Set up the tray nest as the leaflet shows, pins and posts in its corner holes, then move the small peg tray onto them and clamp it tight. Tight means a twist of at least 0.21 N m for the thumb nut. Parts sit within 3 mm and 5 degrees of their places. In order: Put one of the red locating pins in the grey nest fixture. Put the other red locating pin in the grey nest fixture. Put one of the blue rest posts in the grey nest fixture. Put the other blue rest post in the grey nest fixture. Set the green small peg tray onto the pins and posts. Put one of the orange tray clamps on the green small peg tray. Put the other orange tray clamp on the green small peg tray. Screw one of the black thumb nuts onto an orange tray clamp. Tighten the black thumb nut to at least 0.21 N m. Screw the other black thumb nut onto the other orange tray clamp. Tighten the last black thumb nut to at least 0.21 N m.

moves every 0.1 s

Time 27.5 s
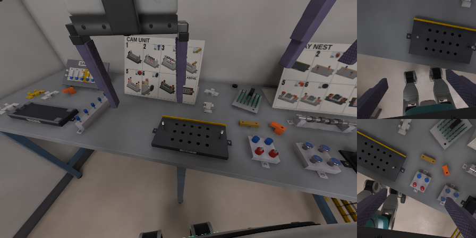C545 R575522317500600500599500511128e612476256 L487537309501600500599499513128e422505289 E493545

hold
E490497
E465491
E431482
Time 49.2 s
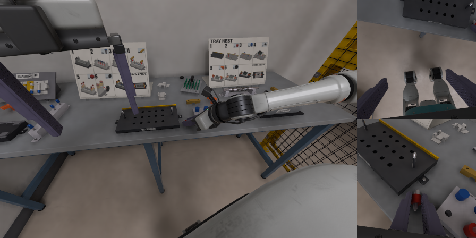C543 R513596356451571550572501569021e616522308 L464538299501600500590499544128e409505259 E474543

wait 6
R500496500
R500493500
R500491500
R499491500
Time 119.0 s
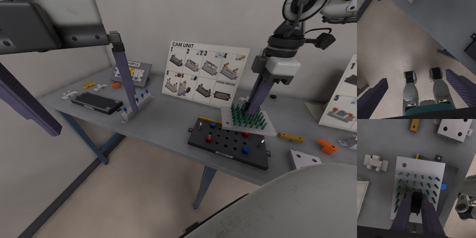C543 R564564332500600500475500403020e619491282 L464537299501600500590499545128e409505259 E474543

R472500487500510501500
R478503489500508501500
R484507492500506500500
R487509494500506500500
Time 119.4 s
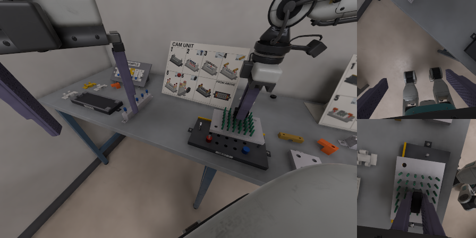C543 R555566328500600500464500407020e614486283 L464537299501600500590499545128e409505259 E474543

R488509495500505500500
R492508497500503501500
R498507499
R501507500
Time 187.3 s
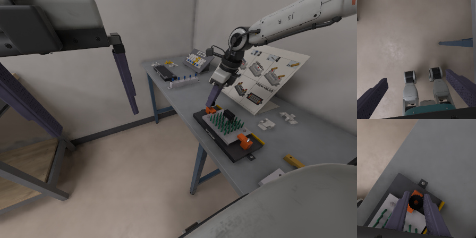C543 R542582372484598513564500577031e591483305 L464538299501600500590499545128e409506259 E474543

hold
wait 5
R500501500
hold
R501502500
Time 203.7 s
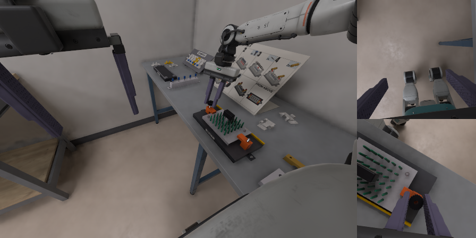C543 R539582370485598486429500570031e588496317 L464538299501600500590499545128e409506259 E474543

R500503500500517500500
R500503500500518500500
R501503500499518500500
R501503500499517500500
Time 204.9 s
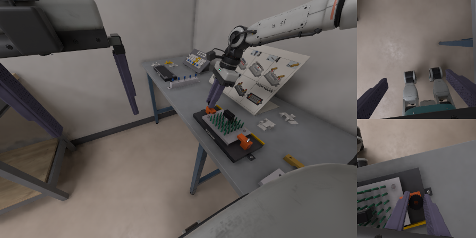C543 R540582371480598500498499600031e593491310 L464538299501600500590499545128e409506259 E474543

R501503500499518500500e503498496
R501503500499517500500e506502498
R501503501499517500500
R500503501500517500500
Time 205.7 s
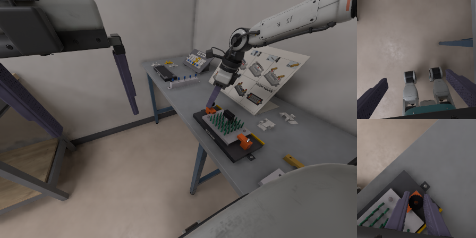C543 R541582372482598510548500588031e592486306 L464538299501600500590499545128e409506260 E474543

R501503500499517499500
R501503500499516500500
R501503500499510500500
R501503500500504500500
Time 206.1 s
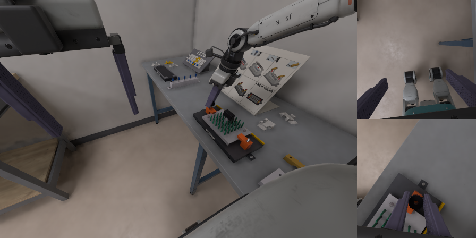C543 R542582372484598513563500578031e590483305 L464538299501600500590499545128e409506259 E474543

hold
hold
R500502500
R500501500
hold
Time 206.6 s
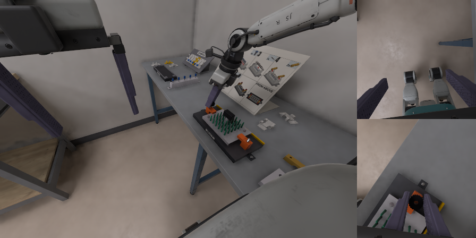C543 R542582372484598513563500577031e589483305 L464538299501600500590499545128e409506259 E474543

hold
hold
hold
R499501500
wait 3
R499501501
hold
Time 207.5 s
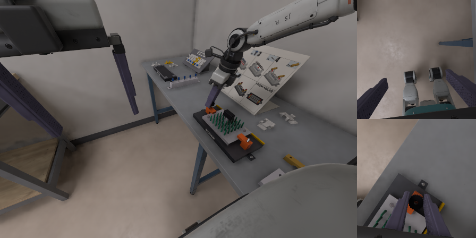C543 R541582372485598513563500577031e589483305 L464538299501600500590499545128e409506259 E474543

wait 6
R499501501
hold
hold
hold
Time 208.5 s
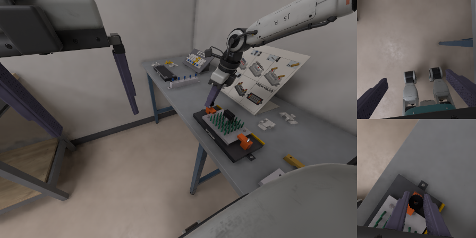C543 R541583372485598513563500577031e589483305 L464538299501600500590499545128e409506259 E474543

R500500501
hold
hold
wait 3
R499500500500493500500
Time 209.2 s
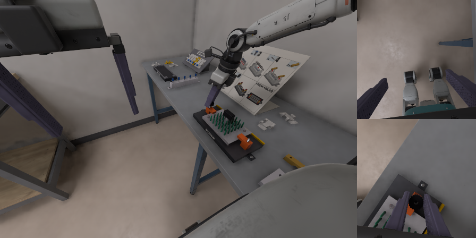C543 R541583372484598513562500578031e589483305 L464538299501600500590499545128e409506259 E474543

R499500499500485500500
R499500499500482500500
R499500499500482500500
R499500499500482500500
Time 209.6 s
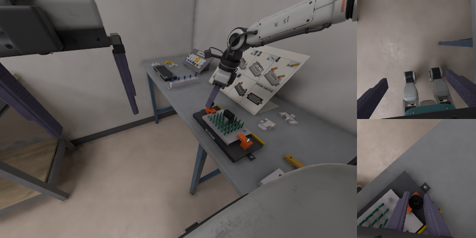C543 R540582372482598508539500592031e592487307 L464538299501600500590499545128e409506259 E474543

R499500499500483500500
R500500499500483500500
R500500499500482500500
R500500499500482500500
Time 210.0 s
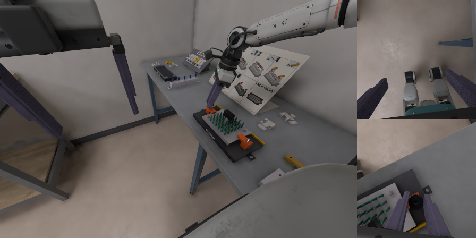C543 R539582372480598503513500599031e594490309 L464538299501600500590499545128e409506259 E474543

R500500499500483500500
R500500499500483500500
R499500498500482500500
R500500498500482500500
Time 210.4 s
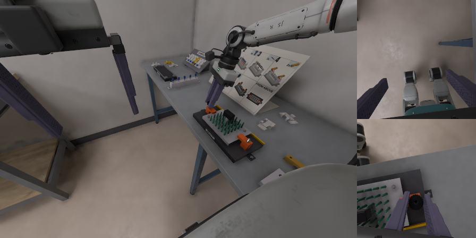C543 R539582371480598497486500599031e594493311 L464538299501600500590499545128e409506259 E474543

R500500499500483500500
R500500499500483501500
R500501499500483500500e500509506
R500501499500482500500
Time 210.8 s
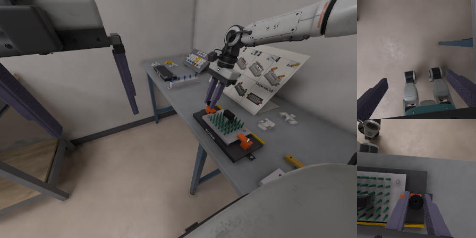C543 R539582370482598492461500592031e594496314 L464538299501600500590499545128e409506259 E474543

R501501499500482500500
R500501499500483500500
R500500499500483500500
R501499499500482500500
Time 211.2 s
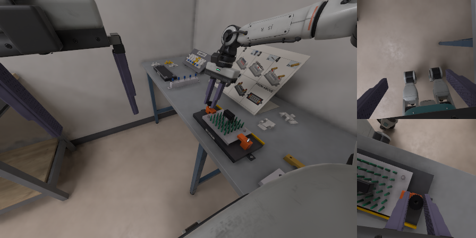C543 R539583369484598487438500578031e592498316 L464538299501600500590499545128e409506259 E474543

R501499499500482501500
R501500499500483500500
R501501499500483500500
R500500499500482500500
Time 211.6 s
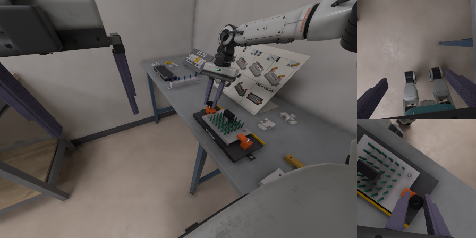C543 R539583368488598484419500559031e590500318 L464538299501600500590499545128e409506259 E474543

R501500499500482500500
R501500499500483500500
R501500499500483500500
R501500500500482500500
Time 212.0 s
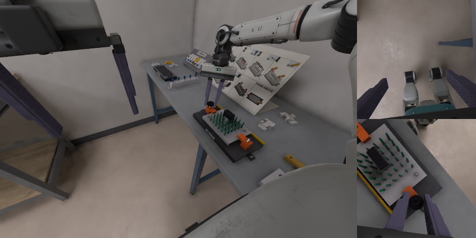C543 R539583367493598481406500535031e587500319 L464538299501600500590499545128e409506259 E474543

R501500500500482500500
R501500500500483500500
R501500500500483500500
R501500500500483500500
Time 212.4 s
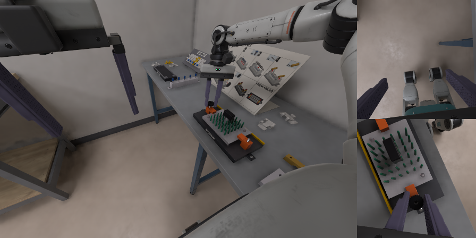C543 R540583367498598480400500509031e585501321 L464538299501600500590499545128e409506259 E474543

R501500500500482500500e499504502
R501500499500482500500
R501500500500483501500
R501500500500483501500
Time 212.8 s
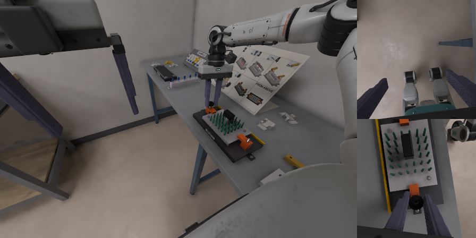C543 R540583367503598480402500482031e584502321 L464538299501600500590499545128e409506259 E474543

R501500500500482500500
R501500500500482500500
R501500500500483500500
R501500501500483500500
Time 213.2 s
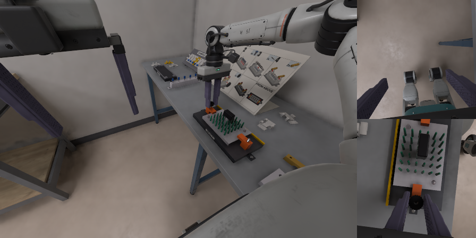C543 R541583366509598482410500456031e582502322 L464538299501600500590499545128e409506259 E474543

R501500501500482500500
R501500501500482500500
R501500501500483500500
R501500501500483500500
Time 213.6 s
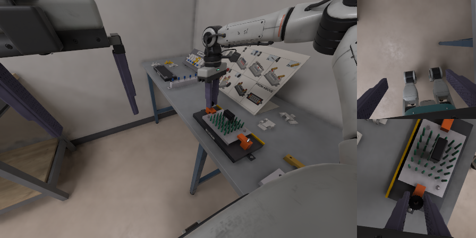C543 R542583366513598485425500434031e582502322 L464538299501600500590499545128e409506259 E474543

R501500501500482500500
R501499501500482500500e503502500
R500499501500484500500
R501501500500490500500
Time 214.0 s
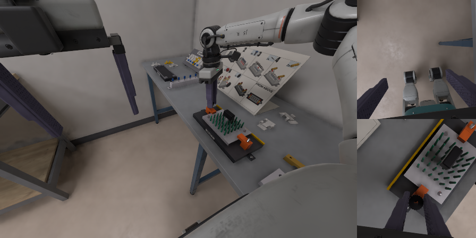C543 R543583367517598489444500417031e582502322 L464538299501600500590499545128e409506259 E474543

hold
hold
hold
R500500501500493500500
R500500501500485500500
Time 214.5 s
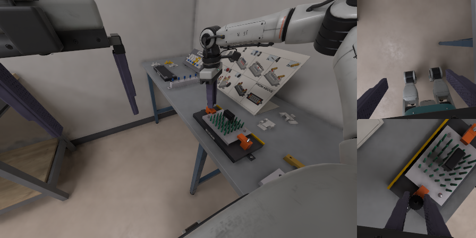C543 R543583367517598490448500414031e582502322 L464538299501600500590499545128e409506259 E474543

R500499501500482500500
R501499501500483500500
R500500501500483500500
R500500501500482500500
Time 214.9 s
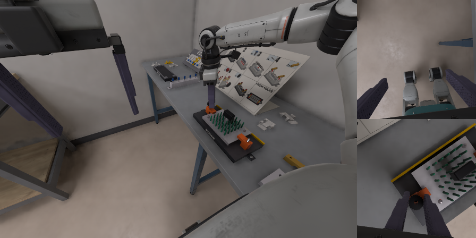C543 R544583367519598495473500404031e583502321 L464538299501600500590499545128e409506259 E474543

R500500501500482500500
R500500501500483500500
R500500501499483500500
R500500501499482500500e507504499
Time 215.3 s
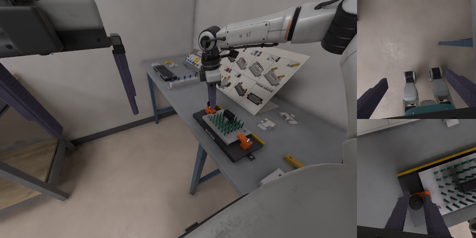C543 R544583368520598500500500400031e585501320 L464538299501600500590499545128e409506259 E474543

R500500501500482500500
R500500501500483500500
R499499502500483501500
R500500501500482501500
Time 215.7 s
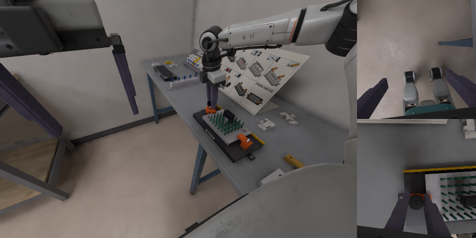C543 R545583368519598505526500404031e588502320 L464538299501600500590499545128e409506259 E474543

R500500501500482500500
R500500501500483500500
R499500501500483500500
R499500501500482500500
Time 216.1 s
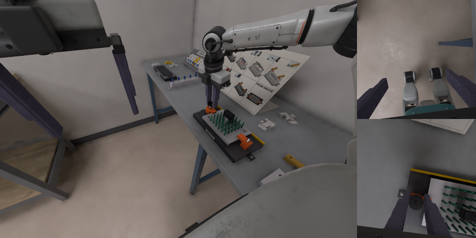C543 R545583369517598510551500414031e591503319 L464538299501600500590499545128e409506259 E474543

R499500502500482500500
R499500501500483500500
R499500501500483500500e508505498
R499500501500482500500
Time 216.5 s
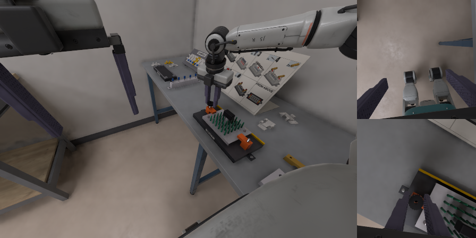C543 R545582370514598515572500431031e594504318 L464538299501600500590499545128e409506259 E474543

R500500501500482500500
R499499501500483500500
R499500500500483500500
R499501501500483500500
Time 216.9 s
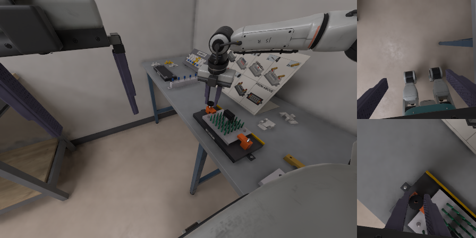C543 R545582371509598518588500453031e598505316 L464538299501600500590499545128e409506259 E474543

R499500501500482500500
R499500500500482500500
R499500500500483500500e507507498
R498500501500483500500
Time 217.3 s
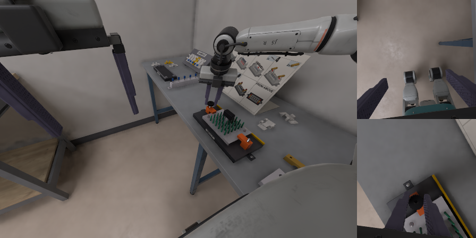C543 R544582372504598520598500478031e601507315 L464538299501600500590499545128e409505259 E474543

R499500500500482500500
R499499500500482500500
R499500500500483500500
R498500500500483500500
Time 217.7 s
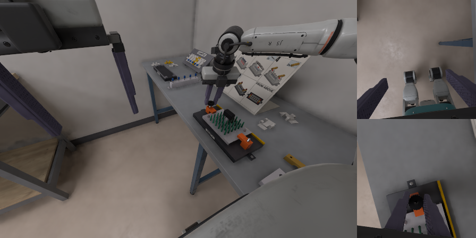C543 R543582372499598520600500505031e603508314 L464537299501600500590499545128e409505259 E474543

R498500499500482500500
R499500500500484500500
R500500500500490500500
R500500500
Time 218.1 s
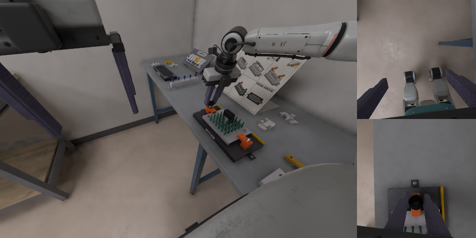C543 R543582372495598519596500527031e605510313 L464538299501600500590499545128e409505259 E474543

hold
hold
R500500500500508500500
R501501500500515500500e496499503
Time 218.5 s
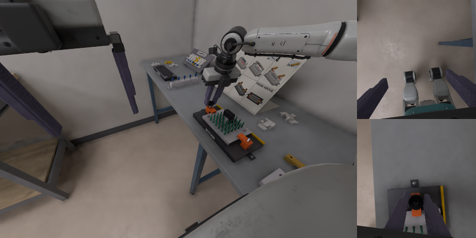C543 R543582372496598520598500519031e605509313 L464538299501600500590499545128e409505259 E474543

R501501500500517500500
R501501500500518500500
R502501500500518500500
R502500500500518500500
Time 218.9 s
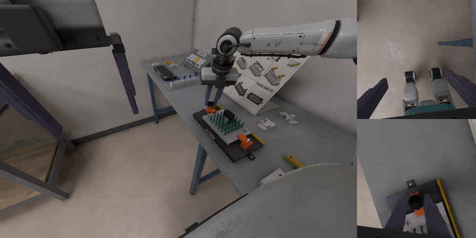C543 R544583372501598520600500493031e603508314 L464538299501600500590499545128e409505259 E474543

R501500500500517500500
R501500500500517500500
R501500500500518500500
R501500500500518500500e493498504
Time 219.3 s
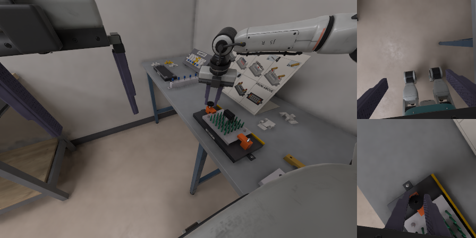C543 R544583371507598519594500466031e599506316 L464538299501600500590499545128e409506259 E474543

R501500499500517500500
R502500499500517500500
R502500499500518500500
R501499499500518500500
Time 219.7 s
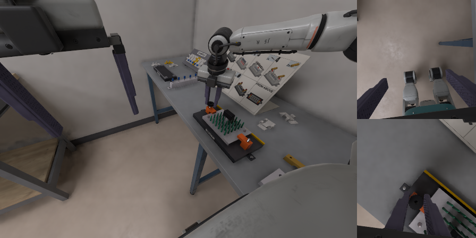C543 R545583370512598516582500442031e597505317 L464538299501600500590499545128e409506259 E474543

R500500499500517500500
R501500499500517500500
R501500499500518500500e493500504
R501500499500518500500
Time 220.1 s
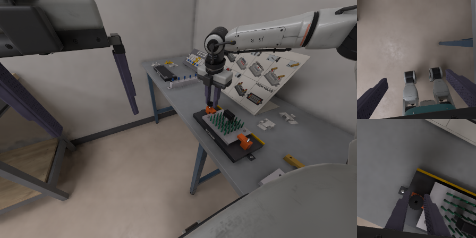C543 R545583370516598513563500422031e593504318 L464538299501600500590499545128e409506259 E474543

R501500499500517500500
R501500499500517500500
R501500499500517500500
R500500499500518500500
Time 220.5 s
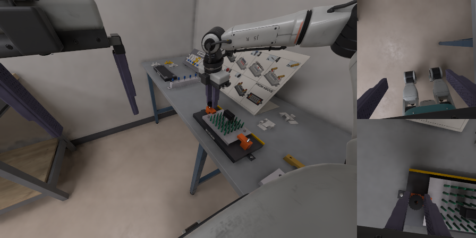C543 R545583369518598508541500409031e590503319 L464538299501600500590499545128e409506259 E474543

R500500499500518500500
R500500498500517500500
R500500499500517500500
R500500499500518500500
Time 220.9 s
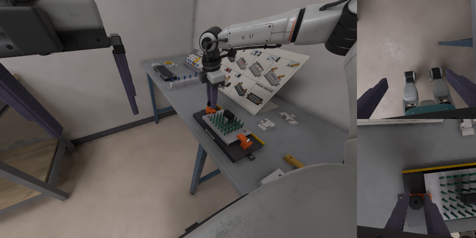C543 R544583368520598503515500401031e587502320 L464538299501600500590499545128e409506259 E474543

R500500499500518500500e496502502
R500500499500517500500
R500500499500517500500
R500500499500518500500
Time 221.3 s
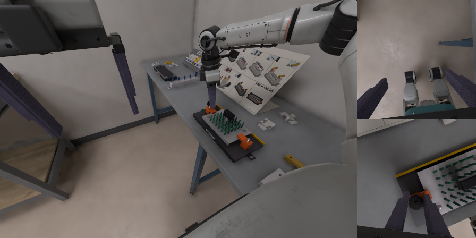C543 R544583367520598497488500401031e585502321 L464538299501600500590499545128e409506259 E474543

R500500498500518500500
R500500498500517500500
R500500499500517500500
R500500499500517500500
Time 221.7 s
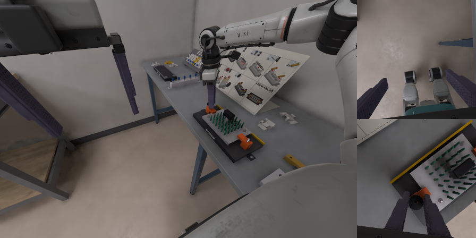C543 R544583367518598492462500408031e583502321 L464538299501600500590499545128e409506259 E474543

R499500499500518500500
R499500499500518500500e499503502
R499500499500517500500
R499500499500517500500
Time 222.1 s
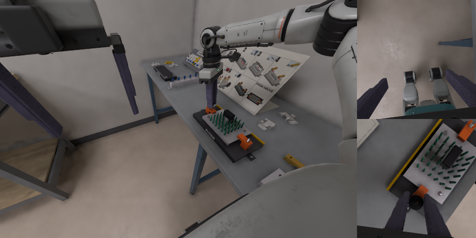C543 R543583366516598487439499421031e582502322 L464538299501600500590499545128e409506259 E474543

R500500499500518500500
R499500499500518500500
R499500499500517500500
R499500499500517500500
